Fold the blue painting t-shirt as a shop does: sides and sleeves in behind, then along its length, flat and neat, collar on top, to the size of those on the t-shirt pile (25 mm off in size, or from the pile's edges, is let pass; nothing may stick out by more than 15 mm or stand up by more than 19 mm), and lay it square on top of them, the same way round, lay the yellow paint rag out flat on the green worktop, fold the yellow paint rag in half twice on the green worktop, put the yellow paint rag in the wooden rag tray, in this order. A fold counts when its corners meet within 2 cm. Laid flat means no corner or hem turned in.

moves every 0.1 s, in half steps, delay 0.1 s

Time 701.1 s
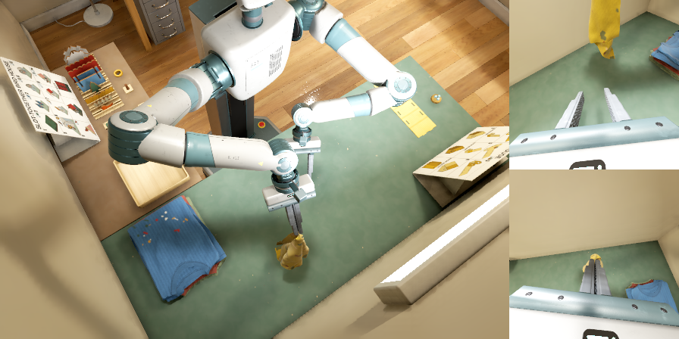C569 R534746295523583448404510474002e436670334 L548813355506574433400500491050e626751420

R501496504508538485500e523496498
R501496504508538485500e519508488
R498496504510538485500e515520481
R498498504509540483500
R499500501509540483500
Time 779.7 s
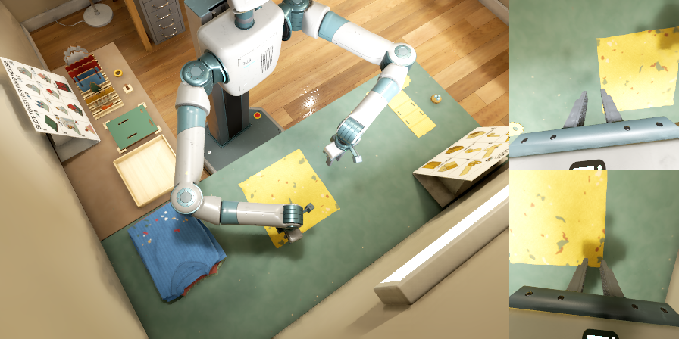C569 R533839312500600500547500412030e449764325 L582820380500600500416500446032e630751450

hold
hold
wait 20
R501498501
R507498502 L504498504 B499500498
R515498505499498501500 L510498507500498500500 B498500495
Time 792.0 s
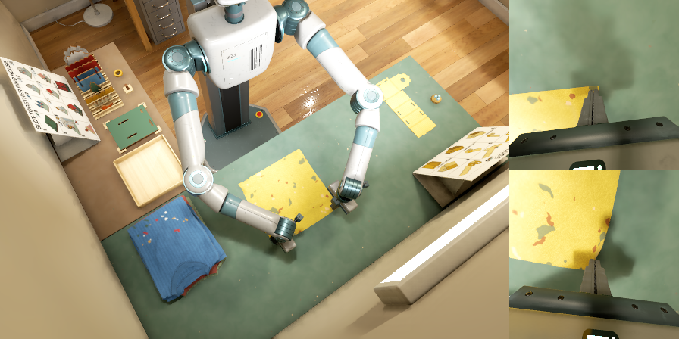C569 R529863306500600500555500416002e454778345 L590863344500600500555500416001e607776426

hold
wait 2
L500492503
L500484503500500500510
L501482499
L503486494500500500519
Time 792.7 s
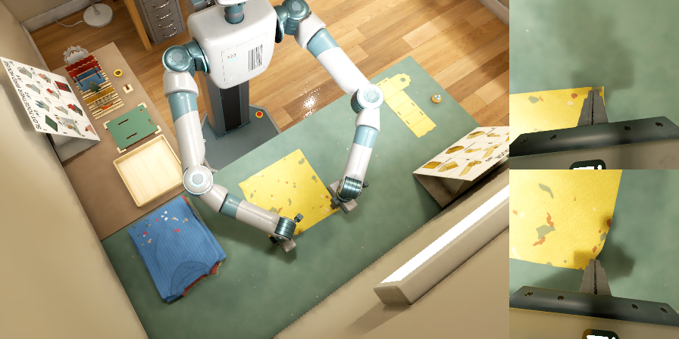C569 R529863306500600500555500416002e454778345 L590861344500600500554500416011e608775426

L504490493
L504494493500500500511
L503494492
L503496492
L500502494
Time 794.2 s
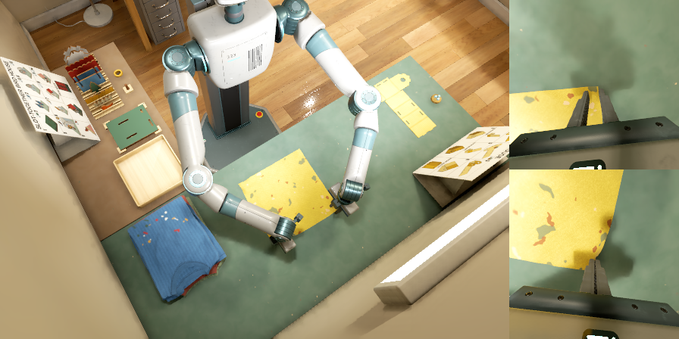C569 R529863306500600500555500416002e454778345 L590863342500600500555500416021e605776424

L497504508500500500496
hold
L498504507500500500495
L497504508
L496504507500500500497
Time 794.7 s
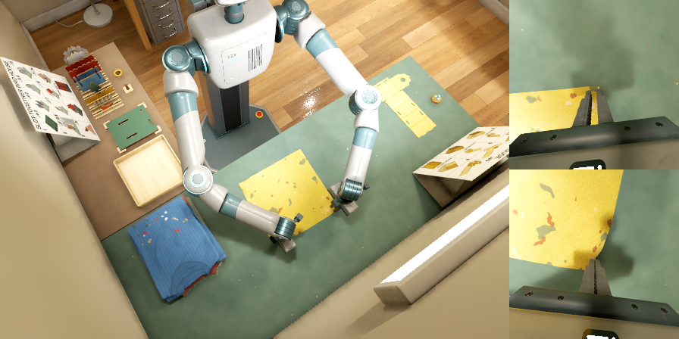C569 R528863306500600500555500416002e454778345 L590863343500600500554500416012e606776425

L496502507
L496502507500500500497
hold
L497504508
L497504508
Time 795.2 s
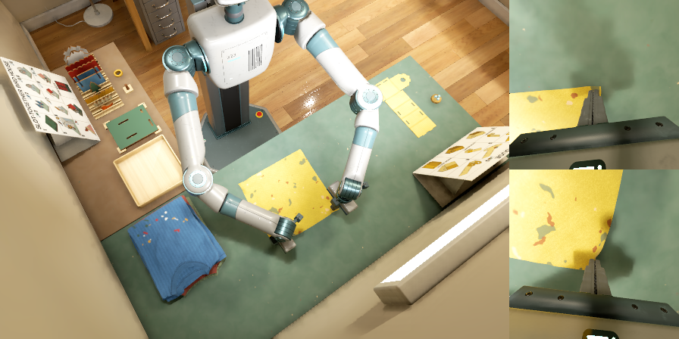C569 R529863306500600500555500416002e454778346 L590863343501600500554499416000e607776425

L497502508
hold
hold
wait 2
L498494507
L498484507501500501511
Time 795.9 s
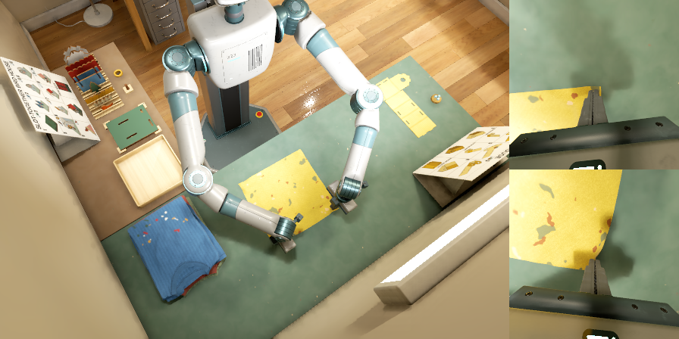C569 R529863306500600500555500416002e454778345 L589862344501600500554500416000e607776426

L500480503
L501482499503500503517
L502488496506500503500
L502490496506500503510
L504490496506500503500
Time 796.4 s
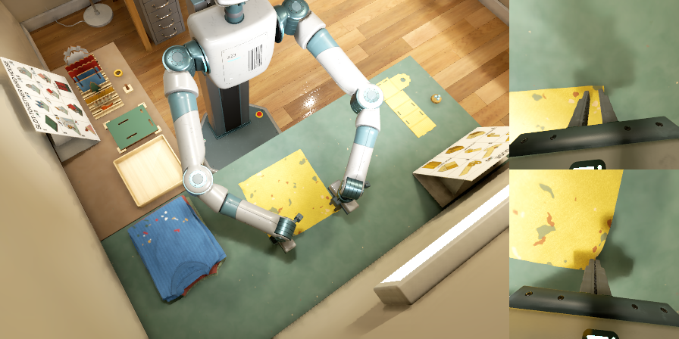C569 R529863306500600500555500416002e454778345 L590860344499600502554503416032e606775424

L503490497
L503494497503500503500
hold
hold
hold
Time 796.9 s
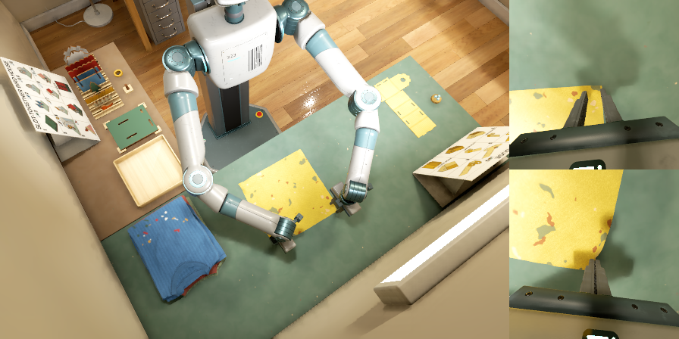C569 R529863306500600500555500416002e454778345 L590859343497600505554506416032e604775423

hold
L501506499
L503514494
L503518494
L500514497
L500512500
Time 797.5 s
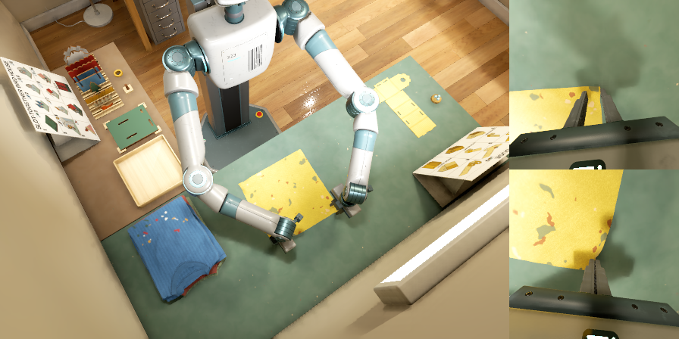C569 R529863306500600500555500416002e454778345 L591862341497600505554506416032e602776422

L499510501
hold
L500502503499500499497
L498502504500500500500
L497502506503500500496
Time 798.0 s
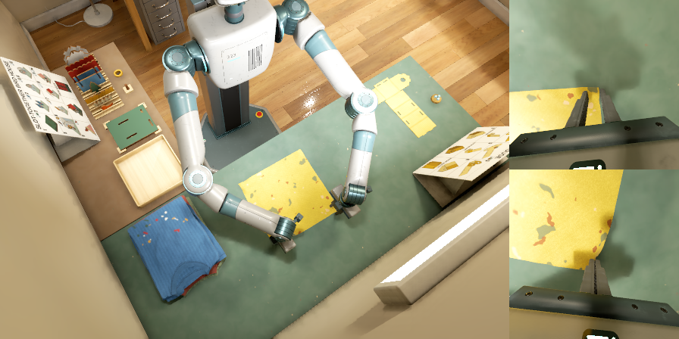C569 R528863306500600500555500416002e454778345 L591863341497600504554505416029e602777422

L498502507
L497502508501500501497
L497502508503500503500
L496502507503500503496
L494502508504500502500
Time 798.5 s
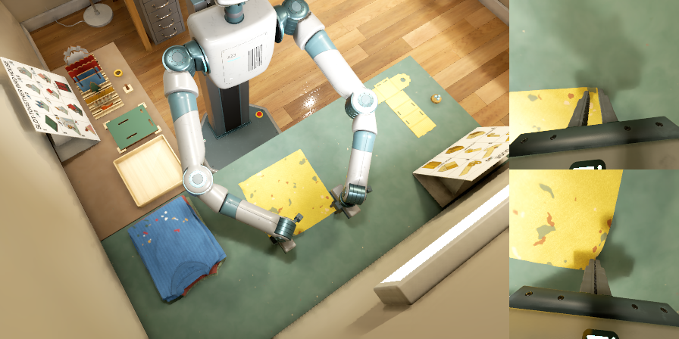C569 R529863306500600500555500416002e454778345 L590863342496600506554507416019e602777421

L494502508504500502496
hold
L496502507503500503496
L495502510
L497502508503500503497
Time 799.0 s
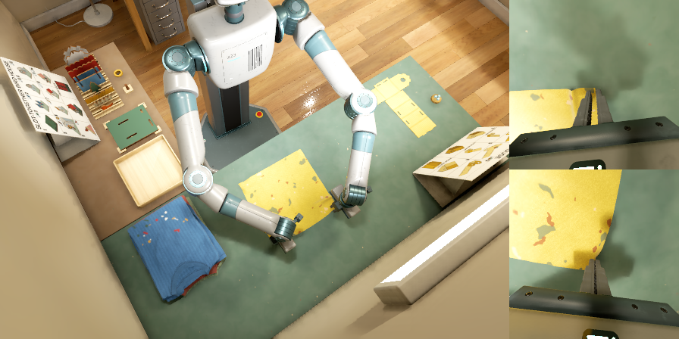C569 R529863306500600500555500416002e454778345 L590863342495600507554508416012e601777421

L495502510
L497500508504500502497
hold
L497500506
L496500507501500501500
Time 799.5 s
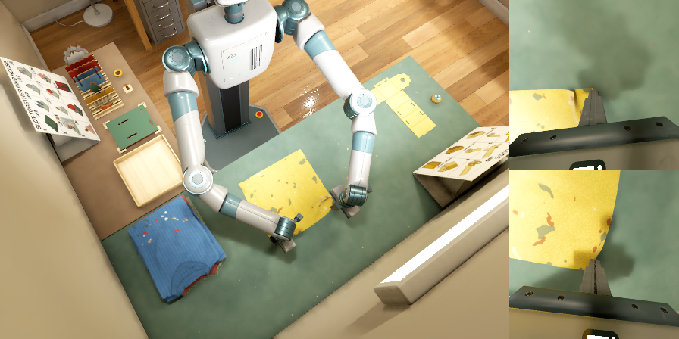C569 R529863306500600500555500416002e454778345 L590863343494599509554511417000e601777421

L496502507503500503500
hold
hold
hold
L498492504496500496500
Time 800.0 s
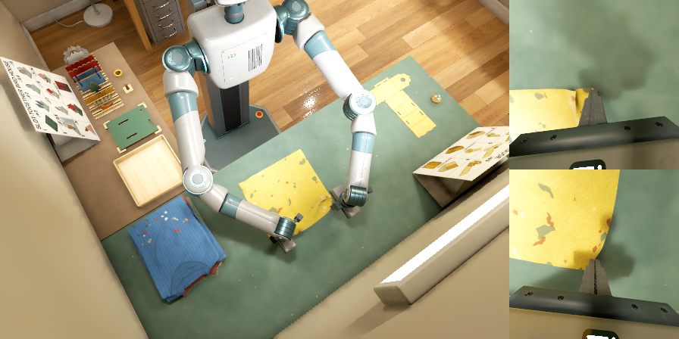C569 R528863306500600500555500416002e454778345 L589863344493599510554512417000e600777421

L496484507490500493500
L494484511489500491500
L492490515488500492500
L491496517489500494500
L491500517490500495500
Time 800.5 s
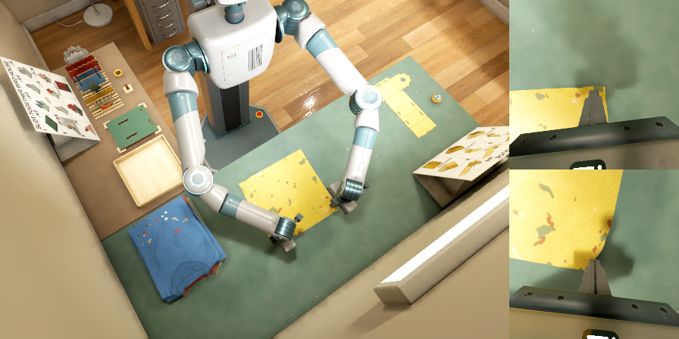C569 R529863306500600500555500416002e454778345 L588861346499600503554503416000e607775426

L492506512494500497500
L496512507
L497512503
hold
L503500497
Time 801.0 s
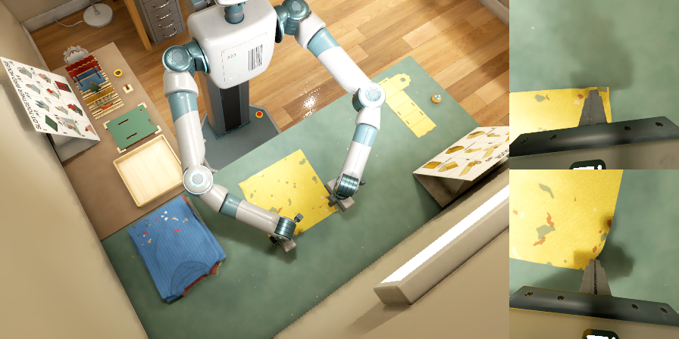C569 R528863306500600500555500416002e454778345 L587863347500600500555500416000e609776427

L504500493
L508500488
L506500486
L509500486
L510500488
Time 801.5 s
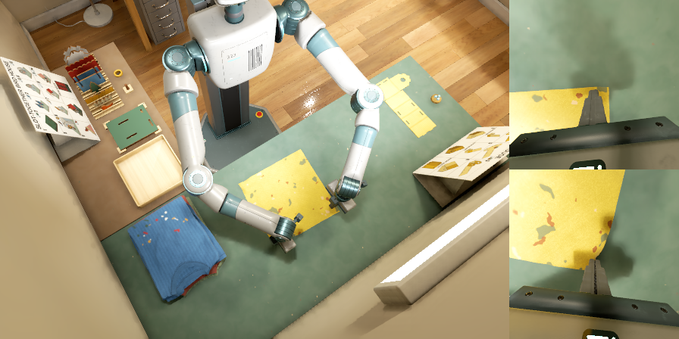C569 R528863306500600500555500416002e454778345 L588863344500600500554500416000e607776425

L512500486
L510498488
L506488492
L503478497499500499516
L500476500500500500500
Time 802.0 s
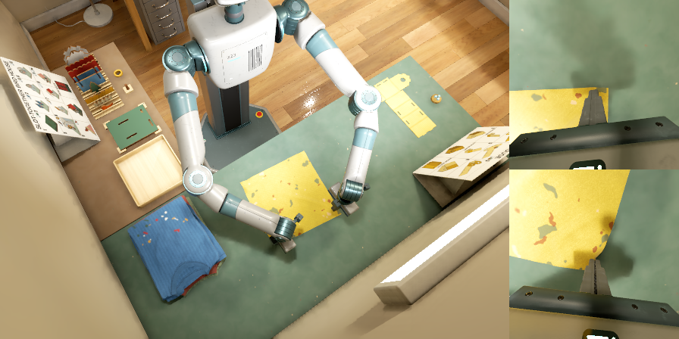C569 R529863306500600500555500416002e454778345 L590861342500600500555500416000e605775424

L498482504500500500532
L498490507501500501500
L497494508501500501516
L497494508
L496494507501500501500
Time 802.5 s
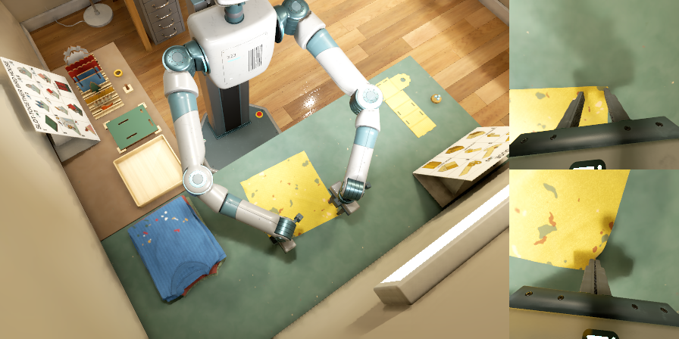C569 R529863306500600500555500416002e454778345 L590859343499600501554501416048e606774424

L497494506
hold
hold
hold
L502500493500500500503
L503500486
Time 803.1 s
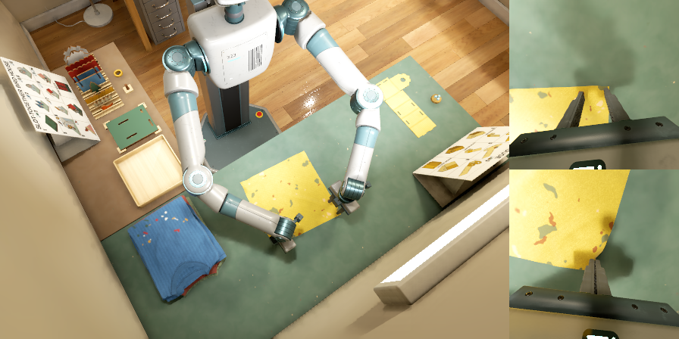C569 R529863306500600500555500416002e454778345 L590859342499600502554502416051e606774424

L505502479500500500497
L506502480
L506508486
L502512493
L501518499
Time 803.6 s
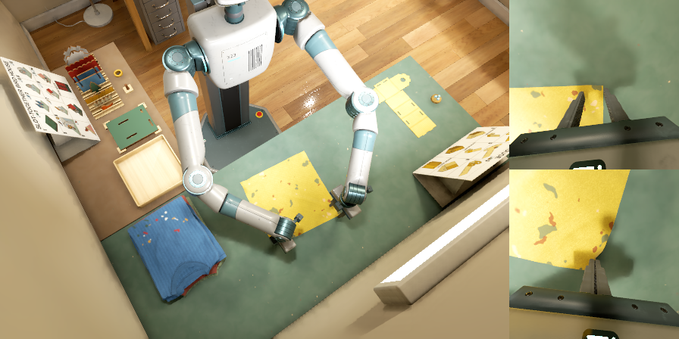C569 R529863306500600500555500416002e454778345 L591861339499600502554502416047e601775421

L499518501
hold
L498504504500500500495
L498500504
L497500506500500500492
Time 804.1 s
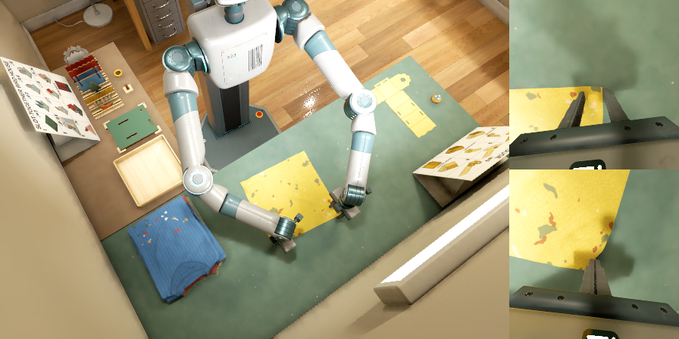C569 R529863306500600500555500416002e454778345 L591863339499600502554502416042e601777421

L496500507
L496500507500500500496
L496500507
L497500508500500500495
L497500508
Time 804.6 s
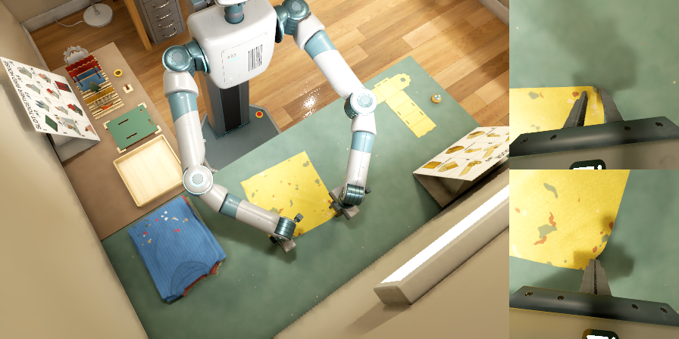C569 R528863306500600500555500416002e454778345 L590863340499600502554502416028e601777421

L497500508500500500495
L496500507
L497500508500500500496
L497500508
L497500508501500501495
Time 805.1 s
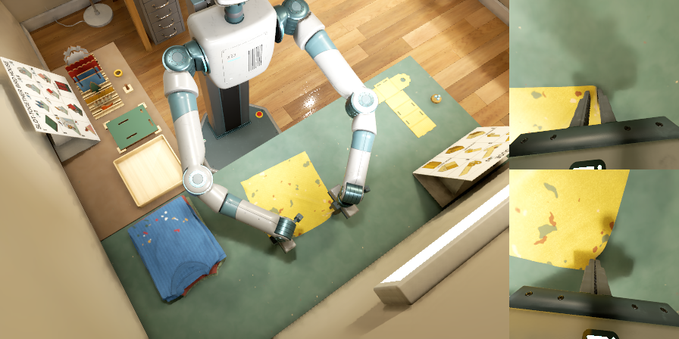C569 R529863306500600500555500416002e454778345 L590863341499600502554502416019e602777422

hold
L497500506501500501496
L496500507500500500500
L496500507500500500497
L496500507
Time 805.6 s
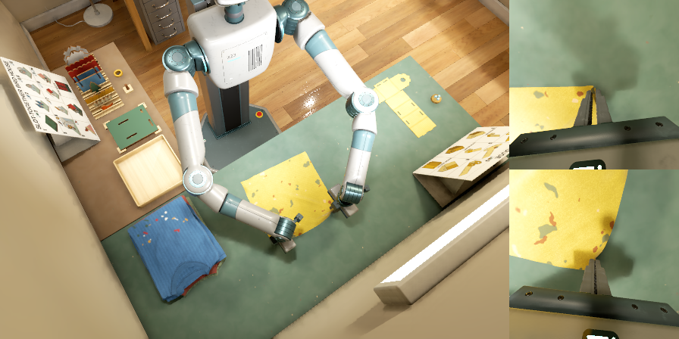C569 R529863306500600500555500416002e454778345 L589863341499600503554503416003e603777422

L496502507500500500495
L494502508
hold
L496500507
hold
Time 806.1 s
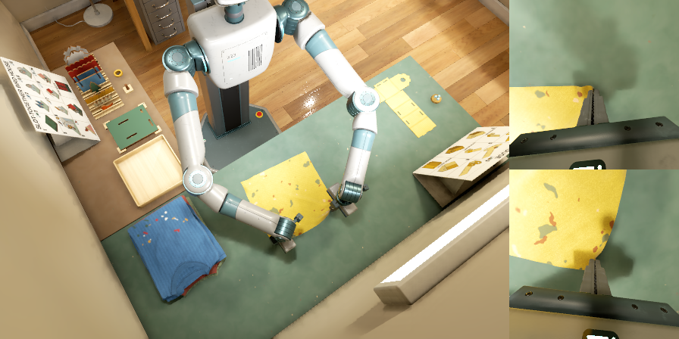C569 R529863306500600500555500416002e454778345 L588863342499600503554503416002e604777423

hold
hold
R498494504 L498494504
R497486506 L498488507497500497500
R495478510 L498480510494500497500
R492472512 L495474513494500497500
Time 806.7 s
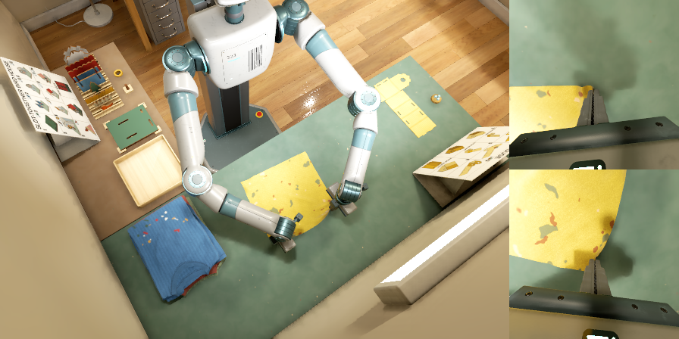C569 R528861307500600500554500416002e453777345 L588862343500600502554502416002e605776424

R489468521 L495468518
R485464525499502499500 L491466522499502499500
R483462532 L488462528499502499500
R479458536 L485460533
R477454543499502499500 L482456539497500500500
